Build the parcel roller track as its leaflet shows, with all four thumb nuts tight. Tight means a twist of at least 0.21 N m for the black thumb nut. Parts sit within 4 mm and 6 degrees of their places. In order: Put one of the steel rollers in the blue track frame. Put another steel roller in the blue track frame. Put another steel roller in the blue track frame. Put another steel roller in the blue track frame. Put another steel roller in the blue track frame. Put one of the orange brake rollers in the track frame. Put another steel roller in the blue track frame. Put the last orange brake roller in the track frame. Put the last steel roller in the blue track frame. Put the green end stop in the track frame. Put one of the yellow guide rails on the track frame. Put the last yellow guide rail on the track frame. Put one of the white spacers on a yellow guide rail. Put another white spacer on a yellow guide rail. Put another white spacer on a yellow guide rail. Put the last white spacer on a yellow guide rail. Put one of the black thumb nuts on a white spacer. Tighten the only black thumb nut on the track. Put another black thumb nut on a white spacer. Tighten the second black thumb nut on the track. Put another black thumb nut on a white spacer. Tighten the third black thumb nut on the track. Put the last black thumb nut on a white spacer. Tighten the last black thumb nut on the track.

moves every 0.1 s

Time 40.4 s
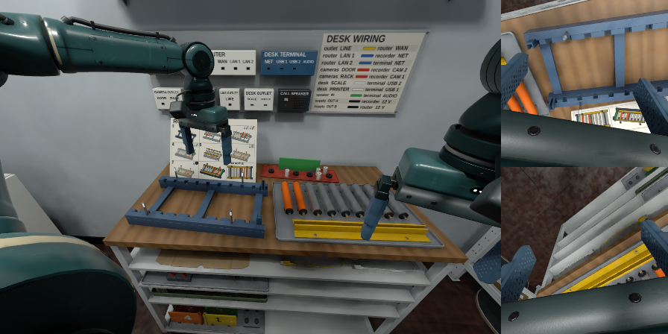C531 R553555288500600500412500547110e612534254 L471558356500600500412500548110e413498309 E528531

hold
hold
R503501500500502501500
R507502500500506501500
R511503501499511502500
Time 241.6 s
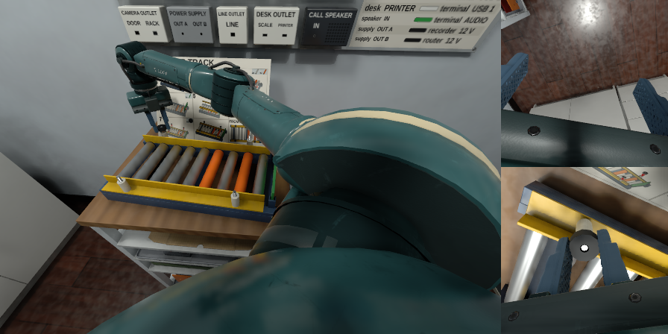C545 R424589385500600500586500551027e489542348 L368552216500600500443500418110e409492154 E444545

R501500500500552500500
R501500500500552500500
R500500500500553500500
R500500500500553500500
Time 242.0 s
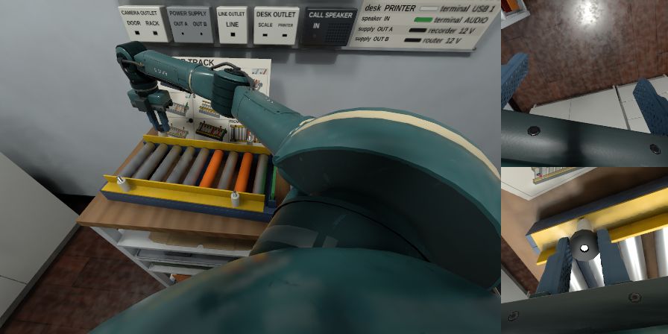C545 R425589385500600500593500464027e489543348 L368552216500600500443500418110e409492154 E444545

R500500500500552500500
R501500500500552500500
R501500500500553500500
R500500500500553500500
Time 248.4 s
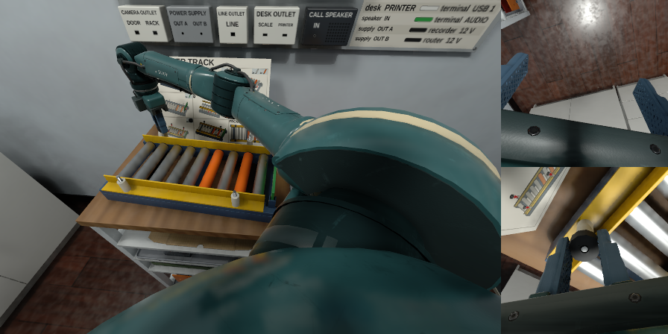C545 R425590385500600500568500427027e489543348 L368552216500600500443500418110e409492154 E444545

R501500500500555500500
R500500500500551500500
R500500500500532500500
hold
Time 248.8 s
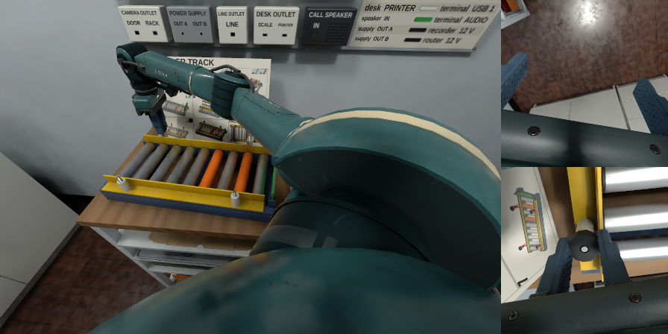C545 R424590384500600500495500400027e489544348 L368552216500600500443500418110e409492154 E444545

hold
R501500500500500500500
hold
hold
R500500500500497500515
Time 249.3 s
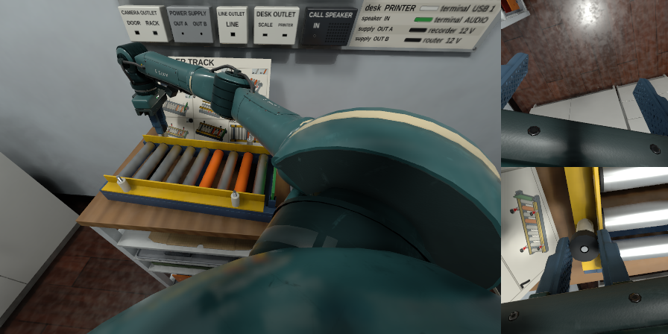C545 R425590384500600500494500400027e489544348 L368552216500600500443500418110e409492154 E444545

R500500500500491500510
R500500500500472500500
R500500500500454500500
R500499500500447500500
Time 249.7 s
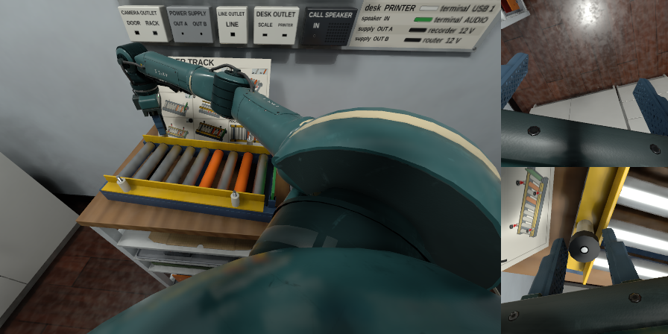C545 R425590384500600500543500410037e489543348 L368552216500600500443500418110e409492154 E444545

R500499500500445500500
R500500500500445500500
R500500500500445500500
R500500500500445500500
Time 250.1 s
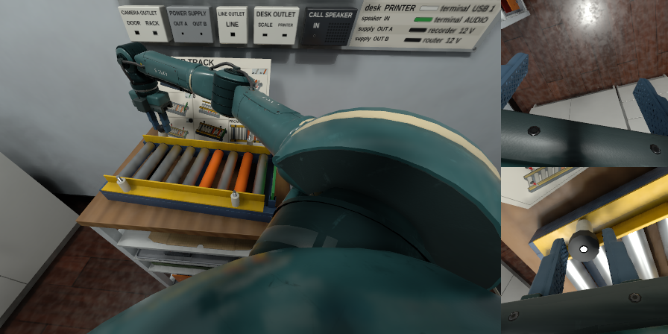C545 R425589385500600500596500471037e489543348 L368552216500600500443500418110e409492154 E444545

R500500500500444500500
R499500500500445500500
R499499500500446500500
R500500500500445500500
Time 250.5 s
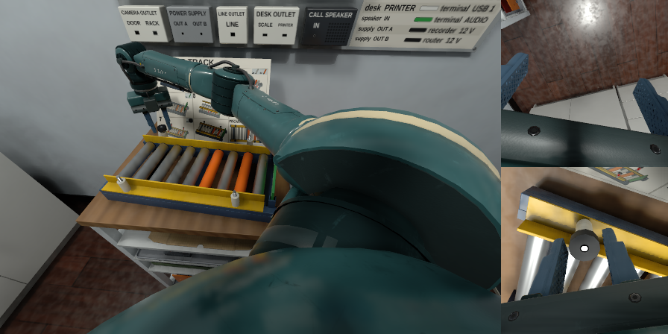C545 R424589385500600500586499552037e489542348 L368552216500600500443500418110e409492154 E444545

R500500500500444500500
R500500500500445500500
R500500500500446500500
R500500500500445500500
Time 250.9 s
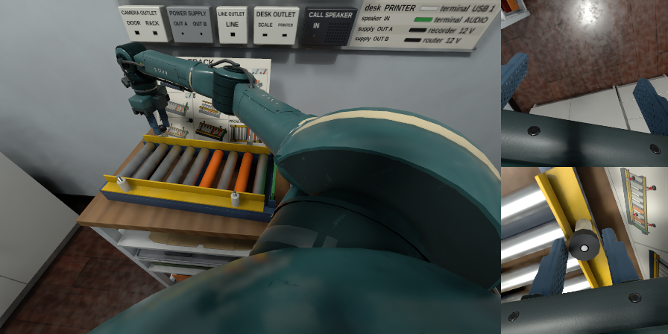C545 R424589385500600501519499598037e490541348 L368552216500600500443500418110e409492154 E444545

R500500500499445500500
R500500500499445500500
R500500500500444500500
R500500500500445500500
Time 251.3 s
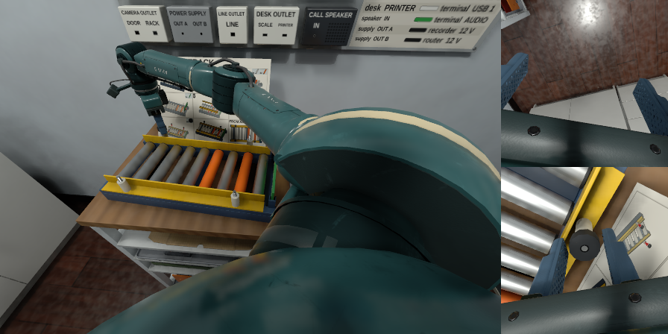C545 R424589385500600500439500580037e490541348 L368552216500600500443500418110e409492154 E444545

R500500500500445500500
R500500500500445500500
R500500500500445500500
R500500500500445500500
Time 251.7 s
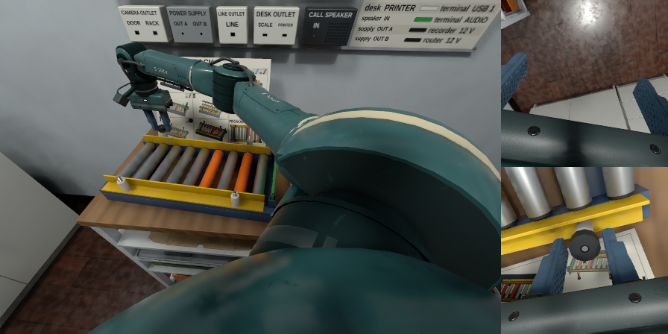C545 R424589384500600500400500509037e490540348 L368552216500600500443500418110e409492154 E444545

R500500500500445500500
R500500500500445500500
R500500500500449500479
R500500500500471500500
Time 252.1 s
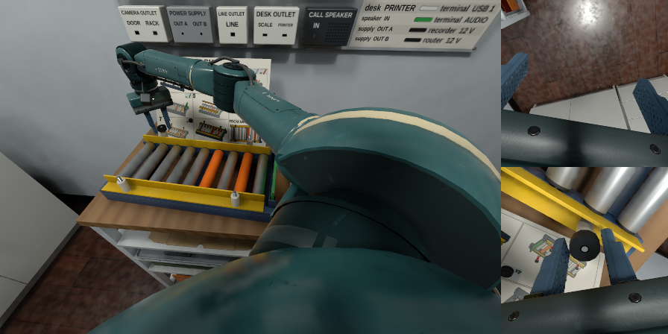C545 R424589384500600500422500438030e490540349 L368552216500600500443500418110e409492154 E444545

R500500500500498500500
R500500500500525500500
R500500500500546500500
R500500500500554500500
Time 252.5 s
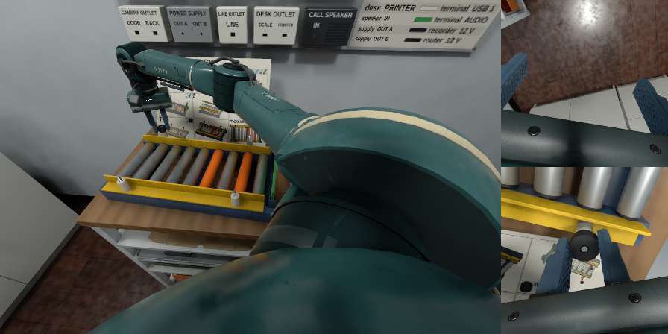C545 R424589384500600500402500478028e490540349 L368552216500600500443500418110e409492154 E444545

R500500500500555500500
R500500500500555500500
R500500500500555500500
R500500500500555500500
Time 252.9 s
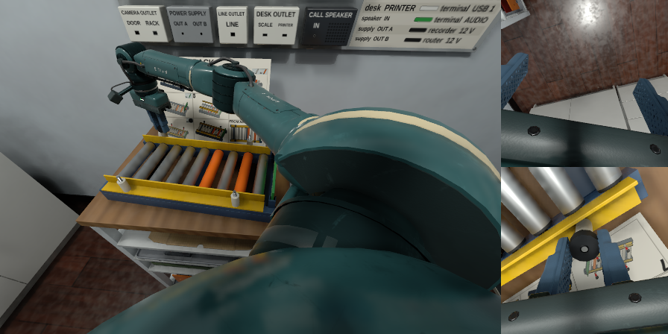C545 R424590384500600500419500558028e490540348 L368552216500600500443500418110e409492154 E444545

R501500500500555500500
R501500500500555500500e499504500
R501500500500555500500
R501500500500555500500
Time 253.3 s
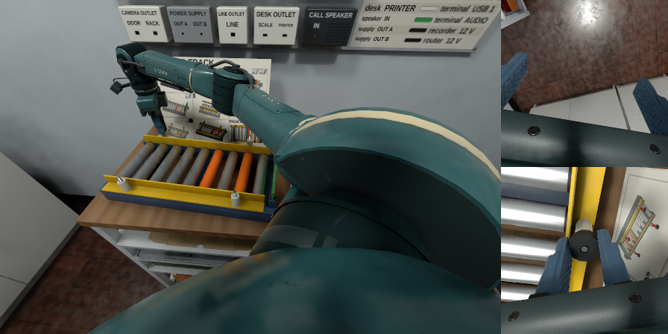C545 R424590385500600500488500599028e490542348 L368552216500600500443500418110e409492154 E444545

R501500500500556500500
R501500500500556500500
R501500500500556500500
R501500500500555500500
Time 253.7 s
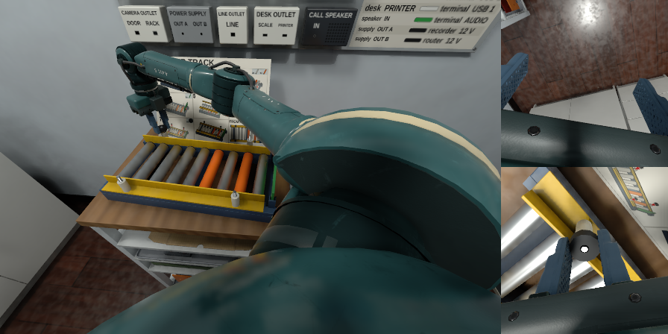C545 R424590385500600500566500575027e490542348 L368552216500600500443500418110e409492154 E444545

R501500500500555500500
R501500500500555500500
R501500500500556500500
R500500500500555500500
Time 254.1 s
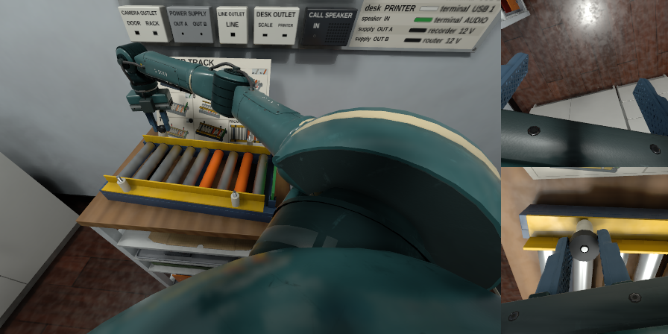C545 R424590385500600500600500501027e489543348 L368552216500600500443500418110e409492154 E444545

R500500500500554500500
R500500500500555500500
R500500500500555500500
R500500500500555500500
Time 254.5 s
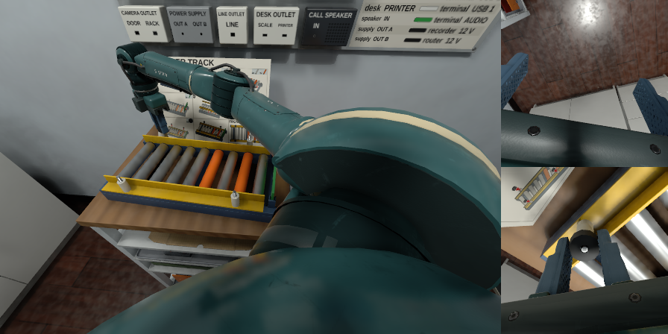C545 R425590385500600500568500427027e489543348 L368552216500600500443500418110e409492154 E444545

R500500500500556500500
R500500500500556500500
R500500500500551500500
R500500500500532500500
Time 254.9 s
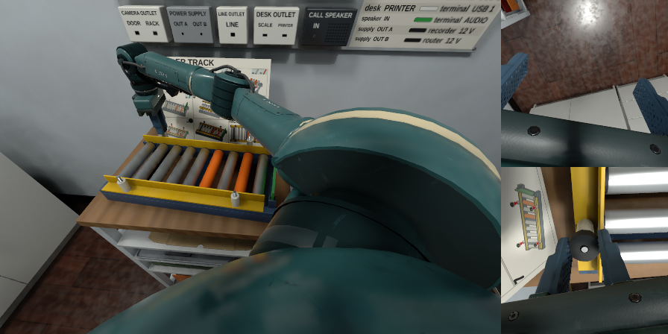C545 R424590384500600500498500400027e489544348 L368552216500600500443500418110e409492154 E444545

R500500500500511500500
hold
hold
R500500500500497500515
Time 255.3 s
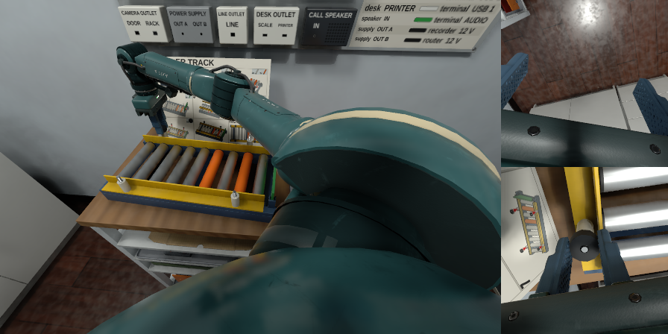C545 R424590384500600500494500400028e489544348 L368552216500600500443500418110e409492154 E444545

R500500500500491500509
R500500500500474500500
R500500500500458500500
R500500500500450500500
